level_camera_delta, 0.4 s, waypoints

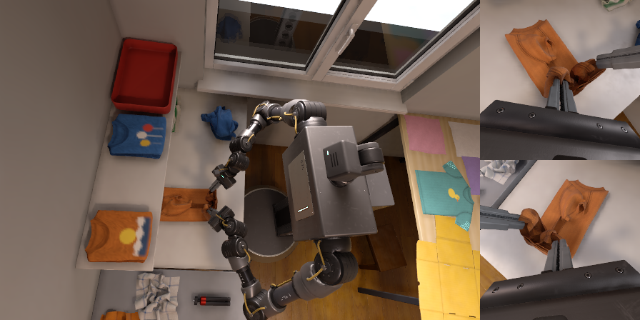R 55 1308 313, -51 74 -43, -64 0 77, 2. L 51 1309 204, -48 75 46, 70 0 72, 4. Base. Camera 1434, 13 93 33, 99 -14 0

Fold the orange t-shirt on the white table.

R454507501497503504498 L453506499503497504496 B500500500
